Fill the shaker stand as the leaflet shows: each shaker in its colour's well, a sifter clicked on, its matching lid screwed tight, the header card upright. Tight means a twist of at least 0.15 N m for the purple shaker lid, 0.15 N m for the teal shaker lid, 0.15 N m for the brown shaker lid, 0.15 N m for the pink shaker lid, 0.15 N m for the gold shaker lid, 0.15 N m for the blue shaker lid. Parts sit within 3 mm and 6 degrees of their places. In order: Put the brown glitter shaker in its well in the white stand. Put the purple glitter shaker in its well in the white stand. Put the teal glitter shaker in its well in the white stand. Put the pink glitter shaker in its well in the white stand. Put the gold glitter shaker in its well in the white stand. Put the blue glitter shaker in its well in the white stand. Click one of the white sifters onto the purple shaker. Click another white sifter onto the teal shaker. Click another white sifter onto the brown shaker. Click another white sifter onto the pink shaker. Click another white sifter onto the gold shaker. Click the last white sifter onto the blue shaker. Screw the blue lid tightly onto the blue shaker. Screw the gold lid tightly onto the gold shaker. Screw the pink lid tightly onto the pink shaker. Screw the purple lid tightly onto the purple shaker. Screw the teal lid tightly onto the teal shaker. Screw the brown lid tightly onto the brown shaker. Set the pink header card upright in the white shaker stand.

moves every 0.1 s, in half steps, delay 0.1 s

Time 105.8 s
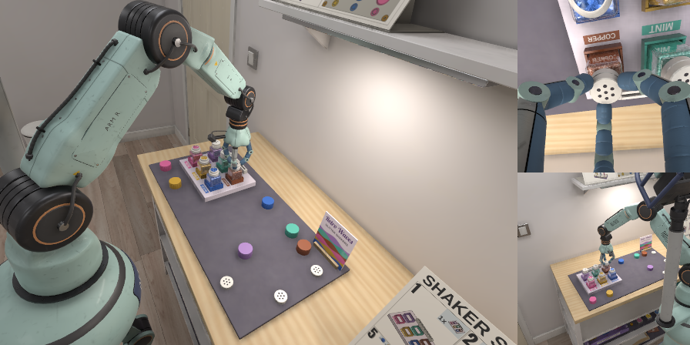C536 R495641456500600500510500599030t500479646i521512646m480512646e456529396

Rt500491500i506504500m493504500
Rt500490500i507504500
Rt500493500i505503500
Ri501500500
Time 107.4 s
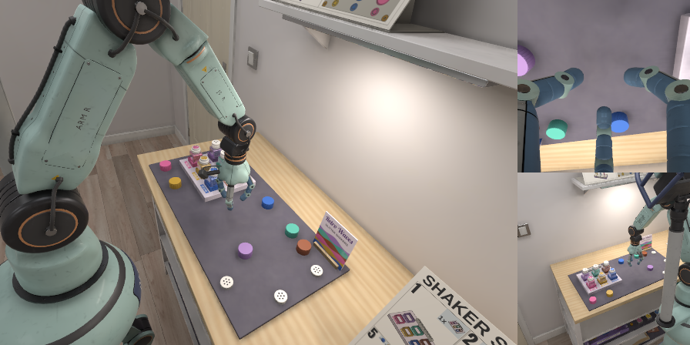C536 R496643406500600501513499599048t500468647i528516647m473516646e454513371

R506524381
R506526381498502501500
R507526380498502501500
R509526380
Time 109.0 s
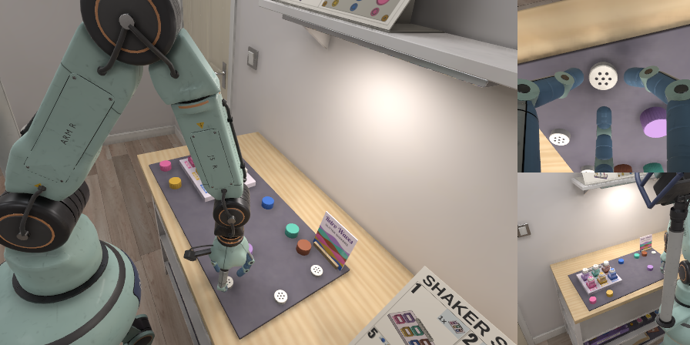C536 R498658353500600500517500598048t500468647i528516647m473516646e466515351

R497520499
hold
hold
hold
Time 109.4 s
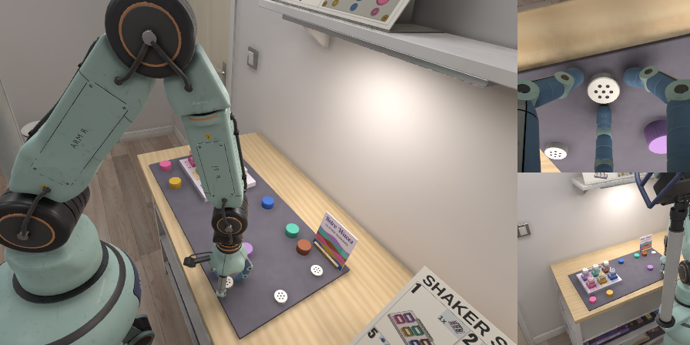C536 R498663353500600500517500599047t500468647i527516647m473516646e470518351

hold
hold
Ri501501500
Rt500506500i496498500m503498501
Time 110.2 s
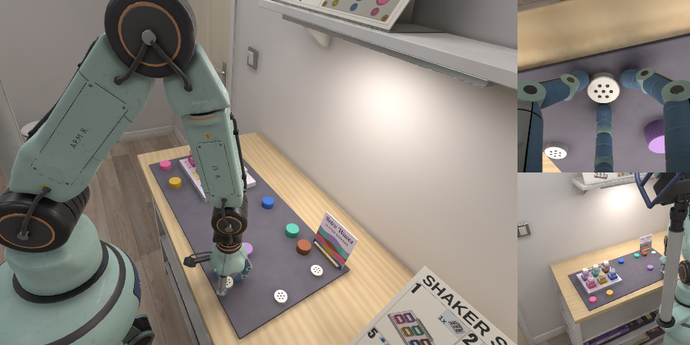C536 R498663353500600500517500599038t500475647i524514647m475515647e470518351

Rt500506500i496497500m505497500
R497502499t500506500i495497500m505497500
Rt500502499i498499499m503498499
Rt500507497i491495496m511493495
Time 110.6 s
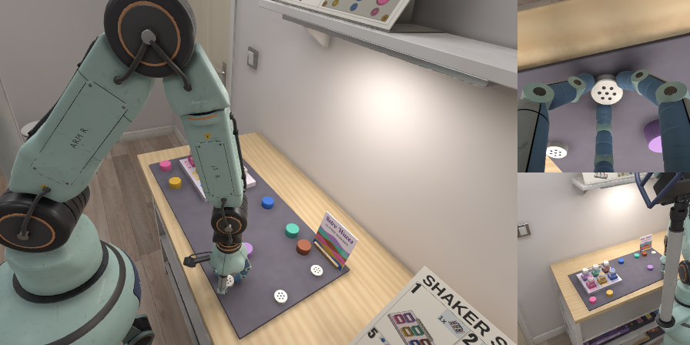C536 R498663353501600500517500599030t500481647i520511647m477514648e470518351

Rt500512494i485492492m519488490
Rt500516492i481490490m523486488
Rm522488488
Rt500514493i480491490m522488489
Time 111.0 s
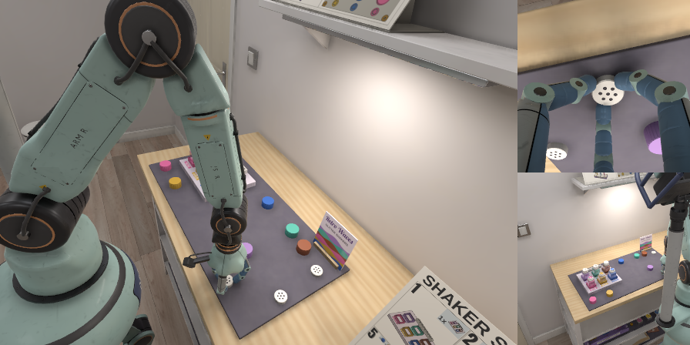C536 R497663353500600500517500599026t500483646i519510646m479512646e470518351

Ri480491489
Rm521489489
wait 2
R496472512
R488444529i478492489
R478436563
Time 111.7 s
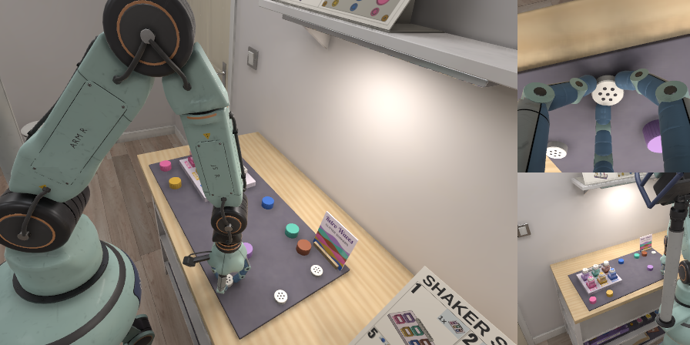C536 R497661354500600500517500598027t500483646i520510646m478512646e468516352

R469446595m522490489
R465462611
R462476615t500513493m523491489
R460482620
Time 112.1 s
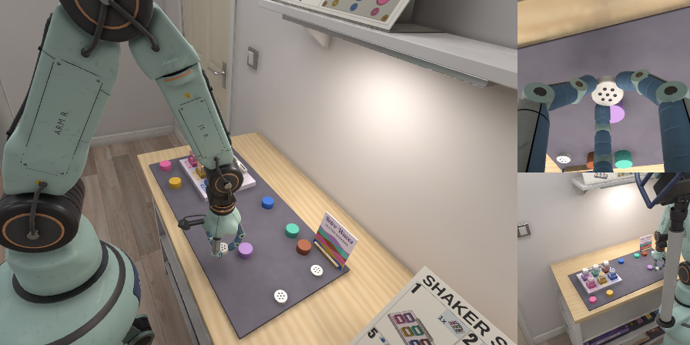C536 R491649371501600499517501598027t500483646i520511646m478511646e454509358

R457480623
R455476624m524492489
R456472626
R458474625
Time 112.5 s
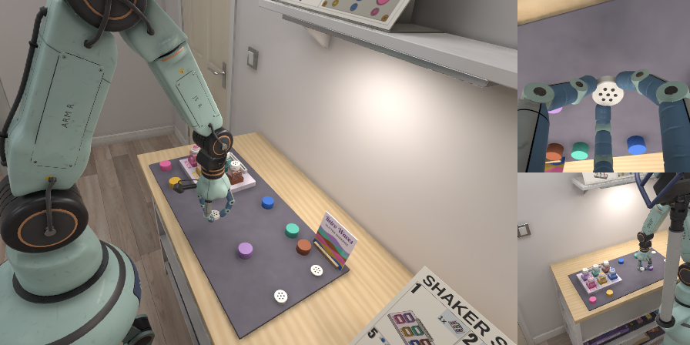C536 R482644397501600499517501598027t500484645i520511646m478512647e447509367

R461476622
R461480622t500511495i476492489
R459486622
R459484622
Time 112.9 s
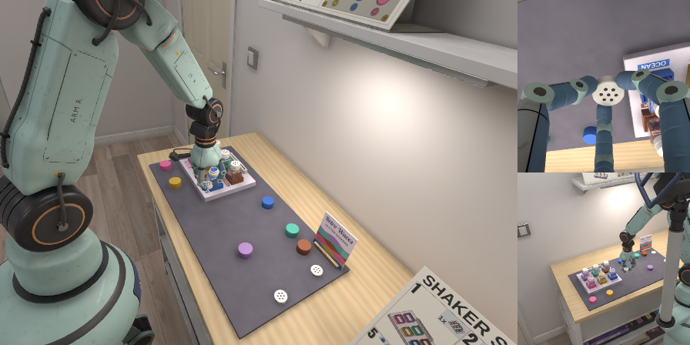C536 R473639424501600499517501598027t500484645i521511646m478513647e442511376

R460482620
R458482621
R458486621i475492488
R457486623
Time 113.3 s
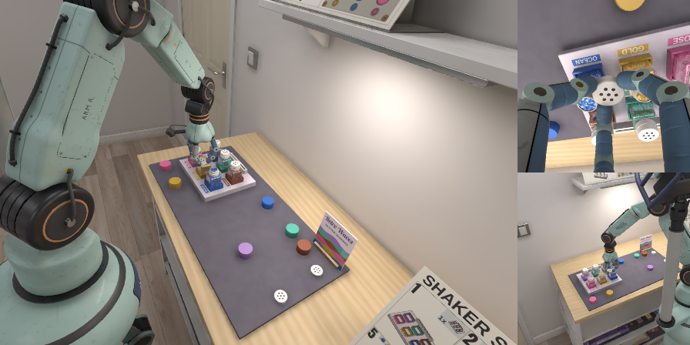C536 R464635450501600499517501598027t500484645i521511647m478513647e440516389

R459490616
R469514588
R482536557
R493530526
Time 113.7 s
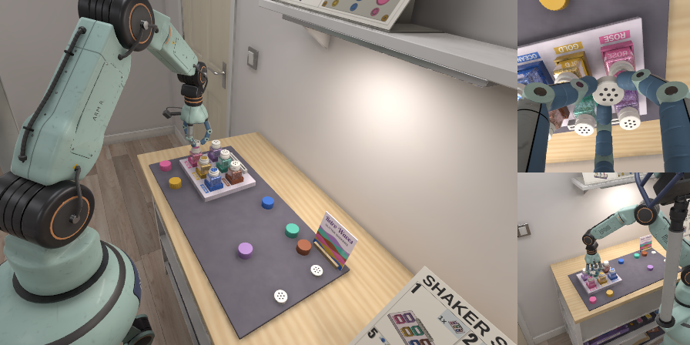C536 R455634474500600499517501598027t500484645i521512647m478513647e437526402

R499510507t500510495i475492487m524492488
hold
hold
R502502499503500501500
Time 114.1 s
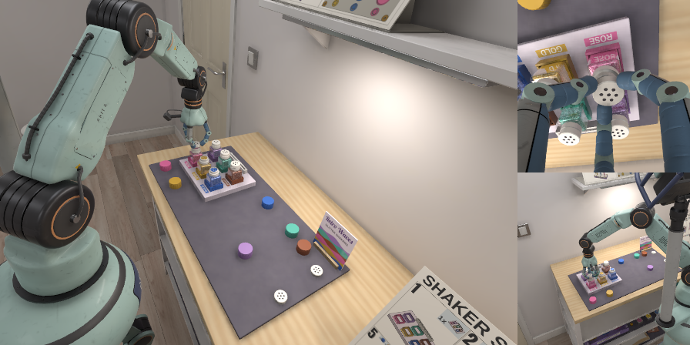C536 R454638477500600500517500598027t500484645i521512646m478514647e437529406

R500502496513500499500t500509496i475493487m525491488
R498502490523500497500
R497502486526500496500
R497504488526500496500
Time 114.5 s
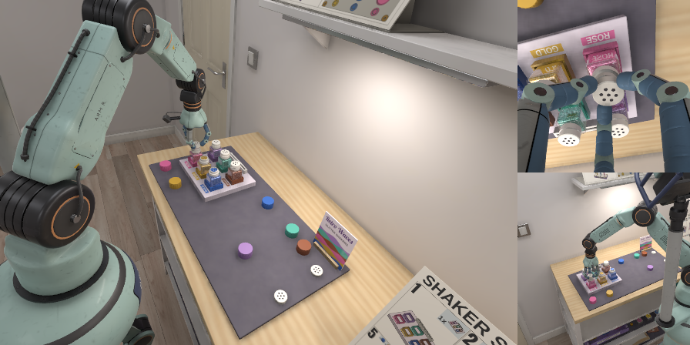C536 R454638476501600508517491598027t500484645i520512646m478514647e437526402

R500508494523500497500
R501508497516500498500
R502506504
R501502508500500500500
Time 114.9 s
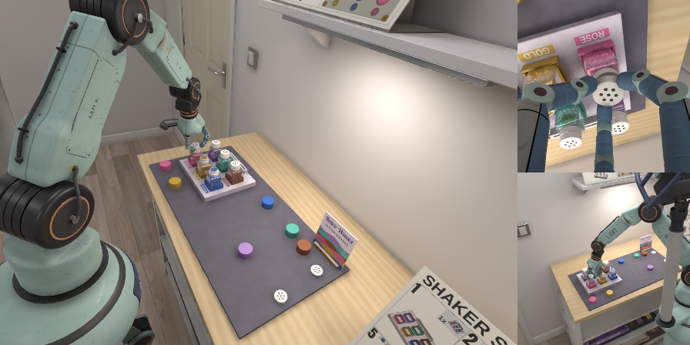C536 R454640475503597525517475595027t500484645i520512646m478514647e436521397

R500502511486500503500t500508497i474493487m525492488
R501502508474500504500
R502504504474500504500
R500504500482500503500
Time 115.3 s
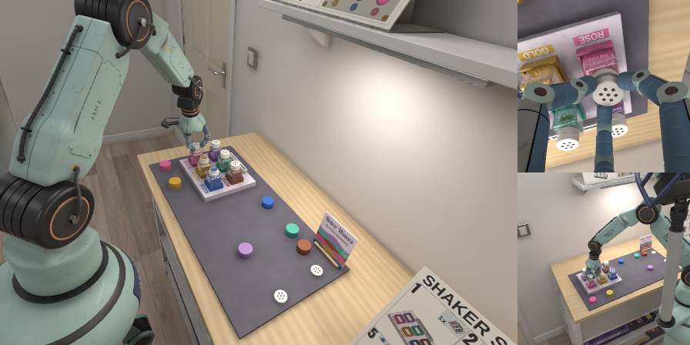C536 R454640477502599516517484597028t500484646i520512646m478514647e437524401

R500506500490500502500
R500510500
hold
hold
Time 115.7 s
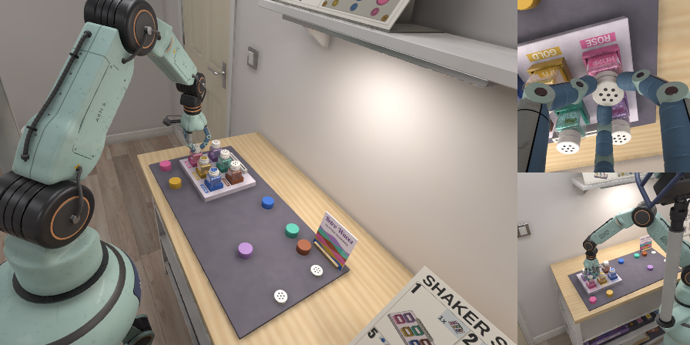C536 R454641477500600507517493598028t500484646i520512646m478514647e437528404

hold
Rt500504499i487496495m513496495
Rt500501500i499500500m501500500
Rt500498500i502501500m498501500
Rt500496500i503502500m497502500
Rt500486500i508505500m492504500
Rt500486500i508505499m492504499
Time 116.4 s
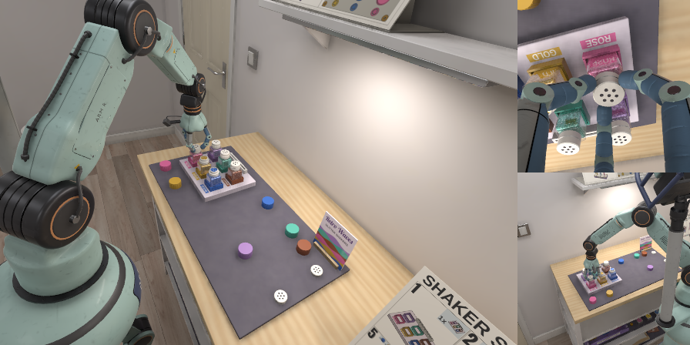C536 R454641477500600507517493598033t500482646i523513647m476515647e437528404

Ri504502500m497501500
Rm501499500
R498482501i499499500
R498450501t500500501
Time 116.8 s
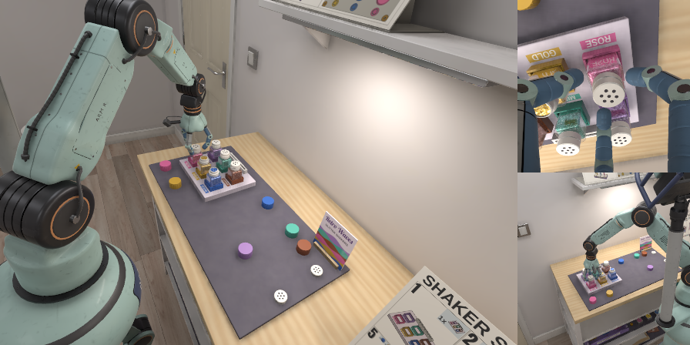C536 R454642477500600507517493598051t500468646i529517647m470517647e437528404

R516436485500502500500m501499500
R545448458500506500500
R572472432498512501500
R583496417498514501500
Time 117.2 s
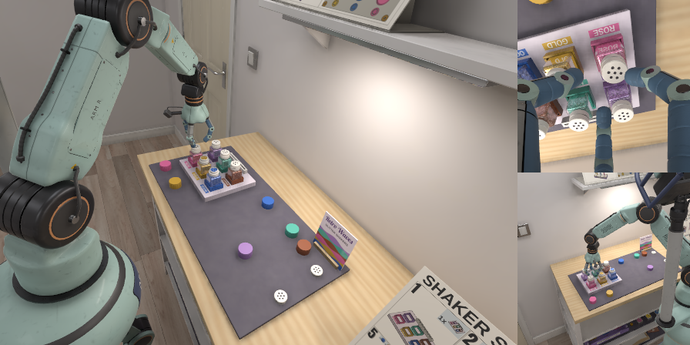C536 R459631473500600507519493598049t500468647i528516646m472516647e438522397

R585514411498516501500
R586522409498518501500
R587522406496518502500
R587520406496520502500
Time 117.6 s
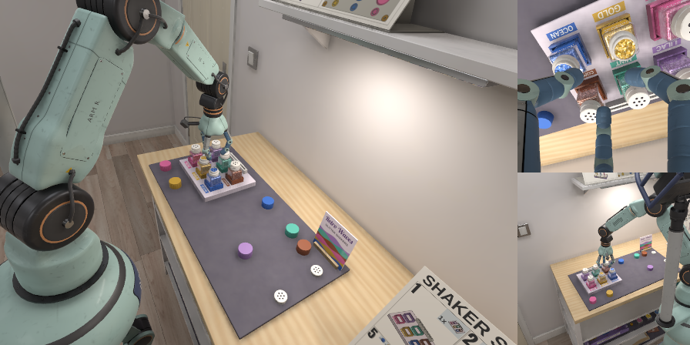C536 R477632454500600506531494595048t500468647i528516646m472516647e445518388

R586520409498520501500
R587522411497520499500
R583522412496522500500
R577524413496522500500
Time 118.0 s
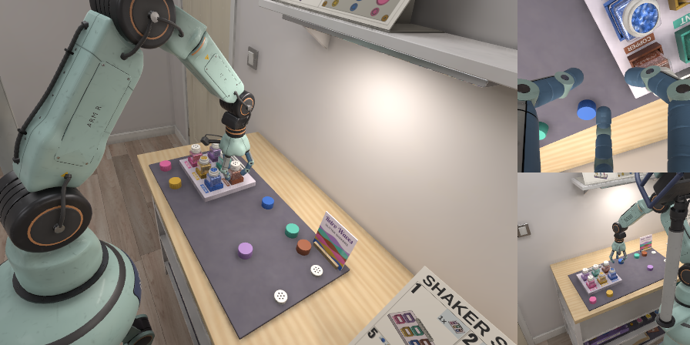C536 R496637434500600505545495589048t500468647i528516646m472516647e453517381

R575524413497522499500
R578524415497522499500
R579524414496522502500
R579526414496522502500
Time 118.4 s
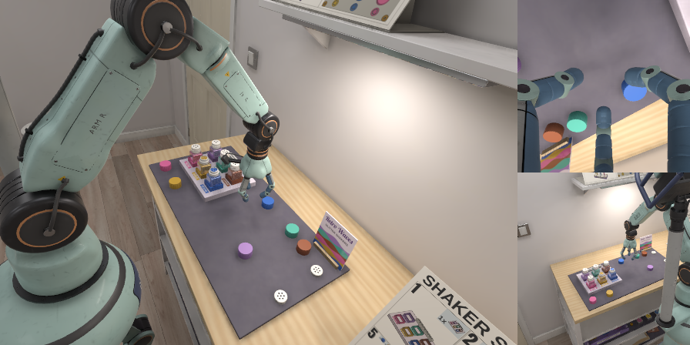C536 R513642415500600504559497581048t500468647i528516646m472516647e463520375

R581526413497522499500
R584524414497520499500
R586522413497520499500
R586522409497518499500
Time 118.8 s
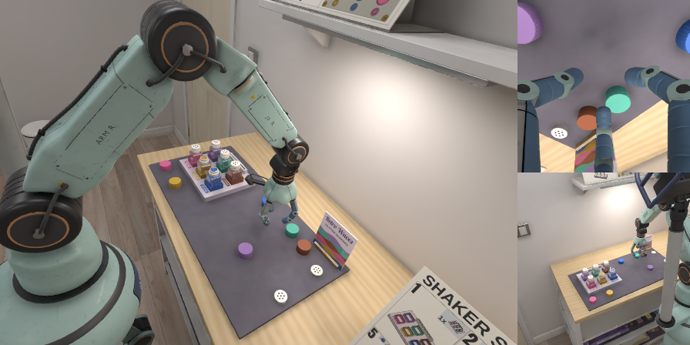C536 R531647396499600502571499570048t500468647i528516646m472516647e474525368

R585522407497516499500
R586520409497516497500
R578518416497514497500
R563516433497510499500
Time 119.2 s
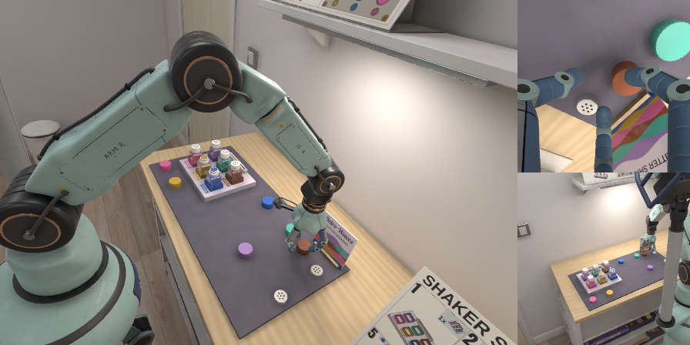C536 R550652376499600501580500560048t500468647i528516646m472516647e485534360

R541512457499506498500
R517504482
hold
hold
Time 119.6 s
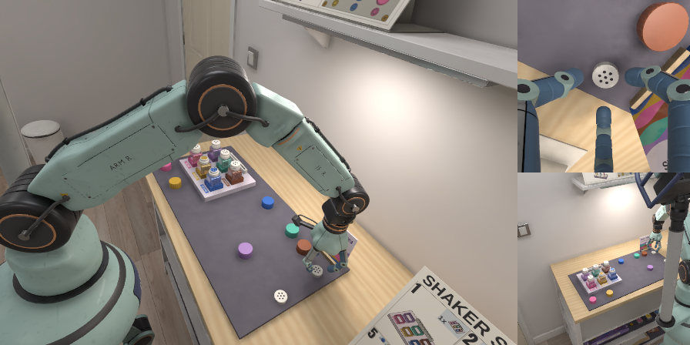C536 R559655366500600501583500556048t500468647i528516646m472516647e491539355

R500500500
R501510502
R502528506
R502540506
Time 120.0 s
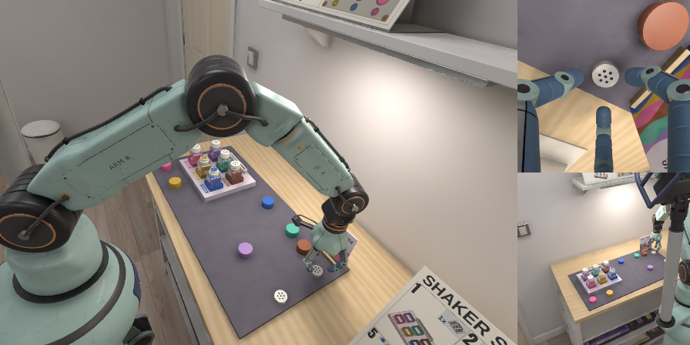C536 R559655366500600500583500556048t500468647i528516646m472516647e491540355

R501540502
R500528500
hold
R500502500
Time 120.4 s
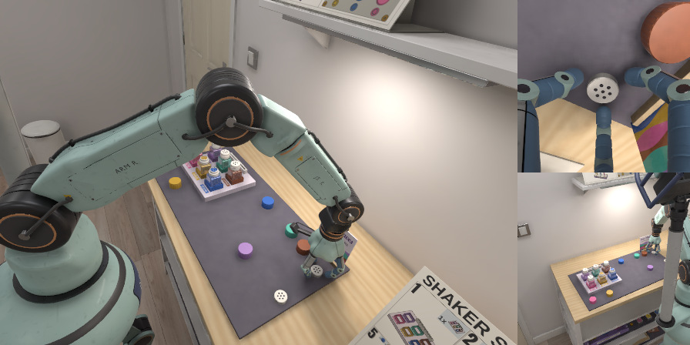C536 R560663366500600500583500556048t500468647i528516646m472516647e494544356

hold
hold
hold
Rt500500499
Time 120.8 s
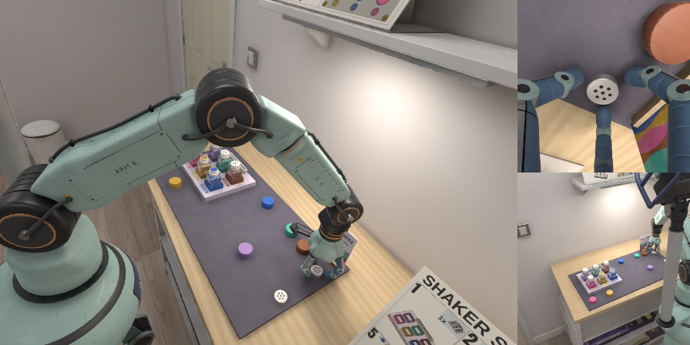C536 R560663367500600500583500556048t500468647i528516646m472516647e494544356

Rt500506500i496498500m505498500
Rt500505500
Rt500505500i496498500m505497500
Rt500505500i496498500m505497500
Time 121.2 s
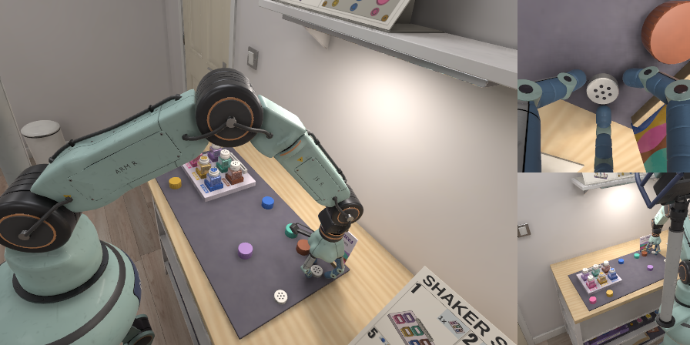C536 R560663366500600500583500556043t500472647i526515646m473515647e494544356

Rt500505500i496498500m505497499
Rt500505500i496498500m506497499
Rt500505500i496498500m506497499
Rt500505500i496498500m502499500
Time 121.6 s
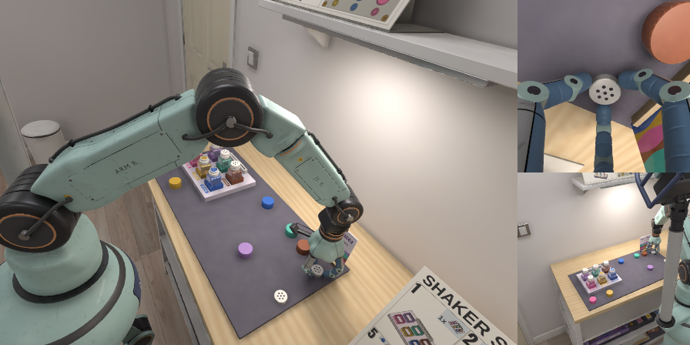C536 R560663366500600500583500556033t500478647i522513646m477513647e494544356

Rt500504498i495497498m505497498
Rt500510495i487492494m513492494
Rt500515492i481488489m520488489
Rt500515492i480488489m521488489
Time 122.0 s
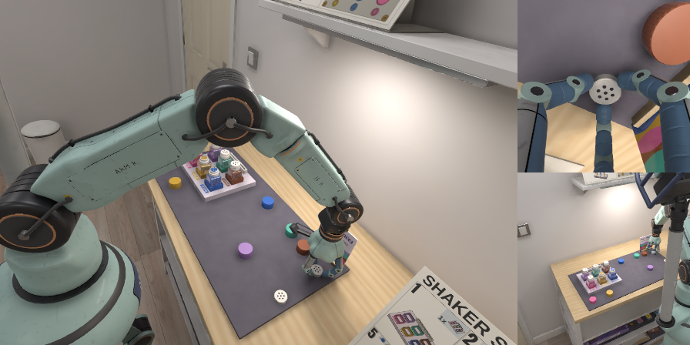C536 R560663366500600500583500556030t500480646i520512646m478512647e494544356

hold
Rm520489490
Rt500514494
Rm520490490
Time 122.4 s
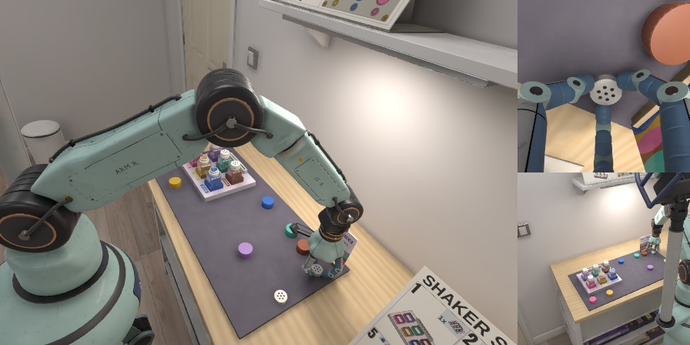C536 R560663367500600500583500556028t500481645i520512646m479512646e494544356

hold
hold
R493470509
R481440523
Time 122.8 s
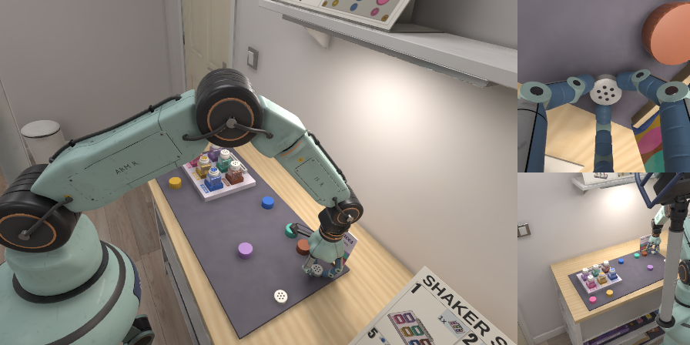C536 R560663367500600500583500556028t500481646i520511646m479512646e494544356

R457434548
R432448573
R422462585
R418472591
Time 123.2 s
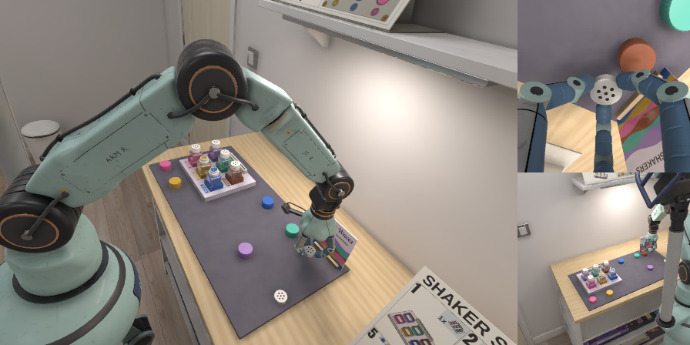C536 R551651376501600500583499556028t500481646i520511646m479512646e485533360

R414478591
R408480592i480490489
R406482592
R408482593
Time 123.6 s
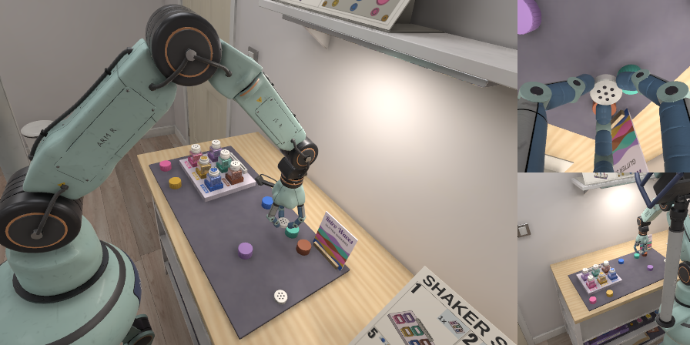C536 R532645396501600500583499556028t500481646i520511646m479512646e473525369

R410482591
R410480591
R411480590
R411480590
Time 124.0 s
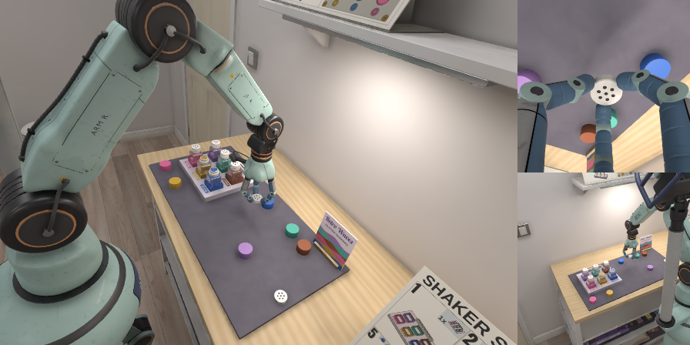C536 R512641416501600500583499556028t500481646i520512646m479512646e461520376

R410480591i480490489m521491490
R410480593
R414482591
R418482591
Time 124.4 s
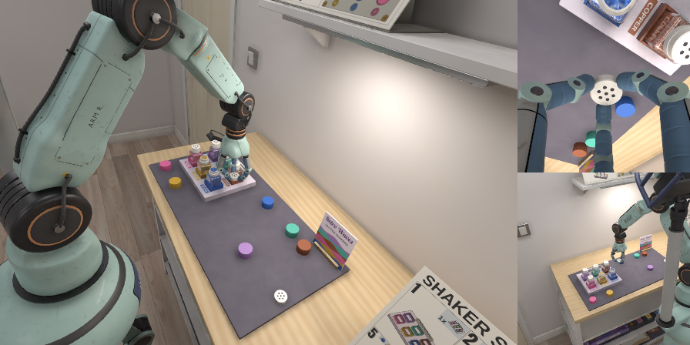C536 R492637435501600500583499556028t500481646i520512646m479512646e452518383

R417482594501500502500
R417486592
R430504572
R447520550
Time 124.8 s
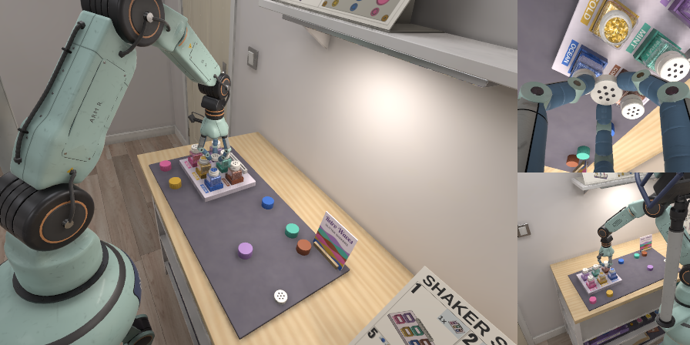C536 R474633455501600499583500556028t500481646i520512646m479512646e444520391

R471518525
hold
hold
hold
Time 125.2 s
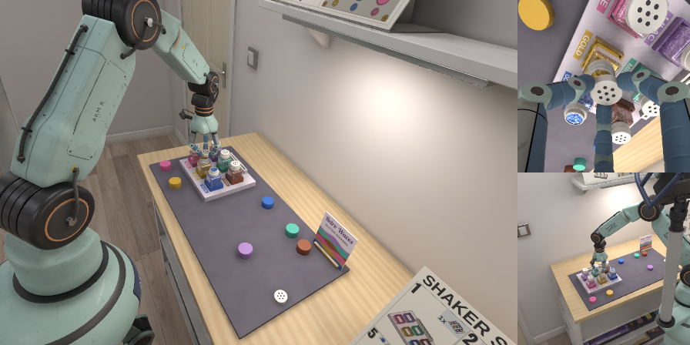C536 R466636462500600500583500556028t500481646i520512646m479512646e442522396

hold
R497504497503500497500
R491506495506500493500t500513494i478490489
R489508494507500491500
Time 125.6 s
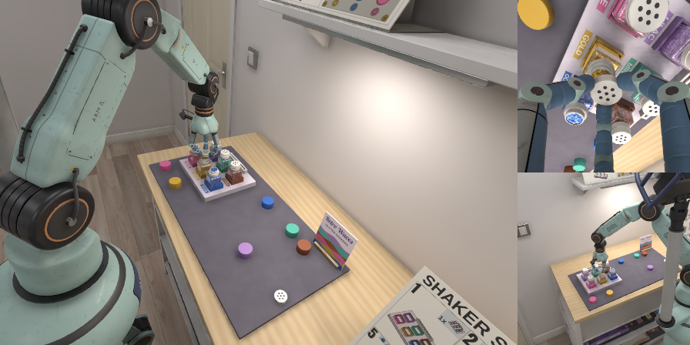C536 R466636462501600501583499556028t500481646i520512646m479512646e441522396

R491508495509500490500
R493510494509500490500
R493510494507500491500
R494508496506500489500
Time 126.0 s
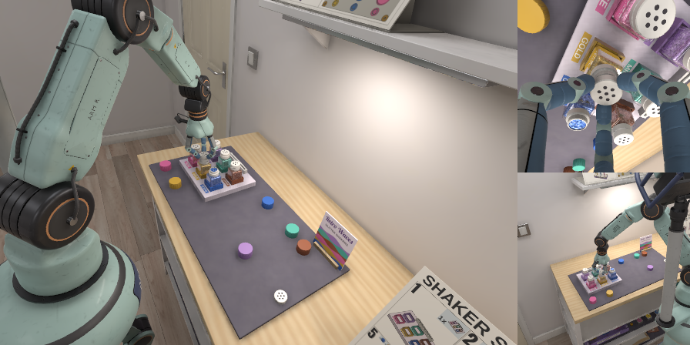C536 R465638461508599507582490556028t500481646i520512646m479512646e439519394

R497510497508500488500
R498508501507500491500
R503504503i479490489m521492490
R508504503496500506500
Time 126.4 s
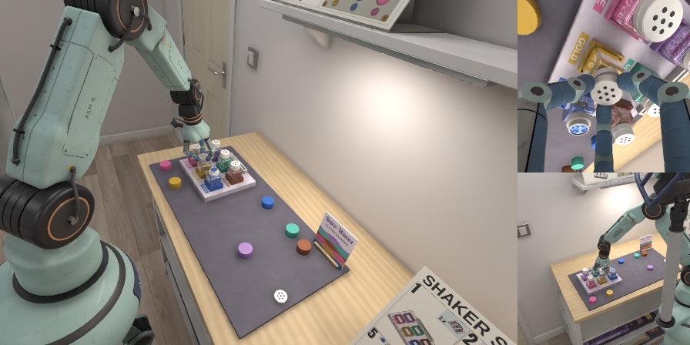C536 R464640460516598512581480555028t500481646i520512646m479512646e437518393

R508506503486500519500
R503508503484500524500
R502510504487500521500
R499510503492500512500
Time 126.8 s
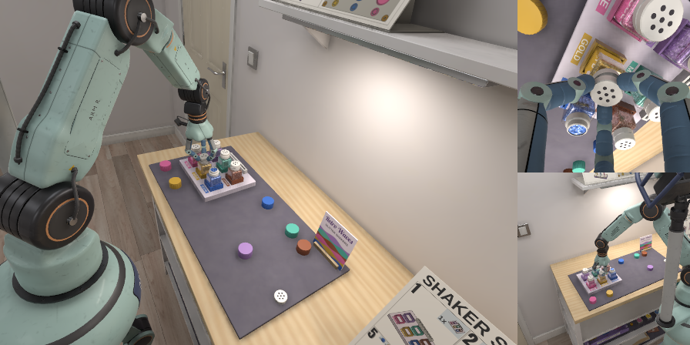C536 R465641461506600505583492556028t500481646i520512646m480513646e440521395

R498508501
R499508498
hold
hold
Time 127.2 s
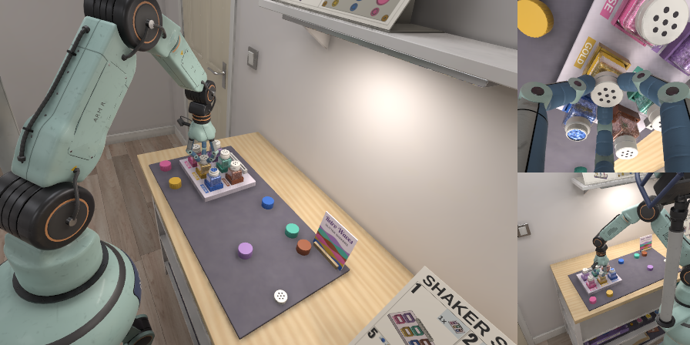C536 R465642461501600502583498556028t500482645i520513646m480513646e442523397

R500500500t500511495
hold
hold
hold
R500500500
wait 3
Rt500510496i480491490m519491491
R497504499t500505498i491496496m509496496
R496506500t500499500i501500500m500501500
R496506500t500497500i502501500m498501500
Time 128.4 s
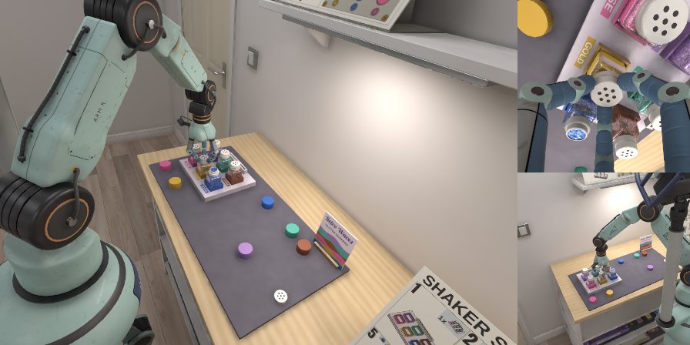C536 R465642461501600502583499556028t500482646i520513646m480513646e442523397

R497506499t500495500i504502500m497502500
Rt500489500i507503500m493503500
Ri508503500m492503500
Rt500493501i504501501m495501501
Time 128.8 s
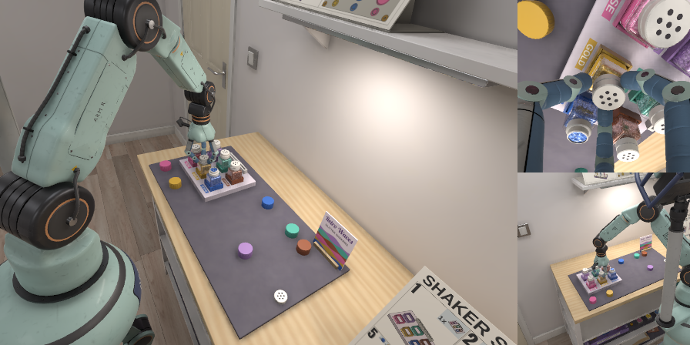C536 R464643461501600501583499556039t500476646i524515646m475516646e442523397

Rt500497501m500499501
R503478497t500498501i499499500m502499500
R508448488
R525450455
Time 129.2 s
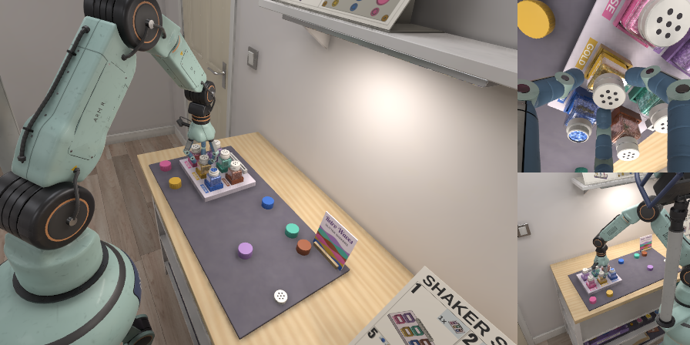C536 R464641460501600502583499556049t500469647i528516647m472517647e441523397

R546476417
R558502399
R564516396498498501500
R566520396
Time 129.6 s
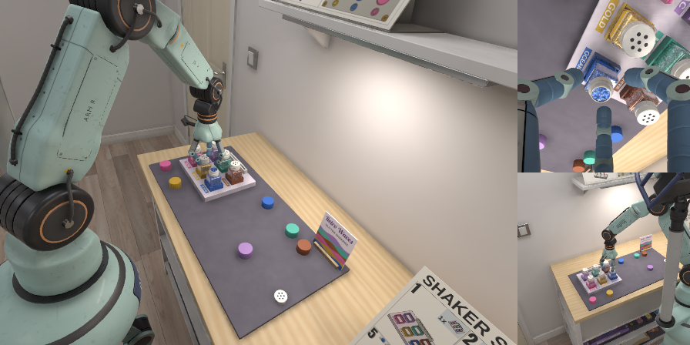C536 R473635445500600502583498556048t500468647i528516646m473516647e443516385

R563518395
R561516391
R562516388
R564518387497498499500
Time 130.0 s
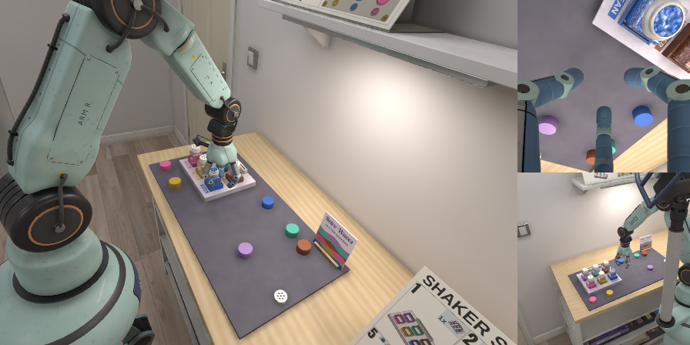C536 R487639422500600502582499557048t500468647i528516646m473516647e449513376

R566522387
R571522389
R572522391
R570518390498498501500
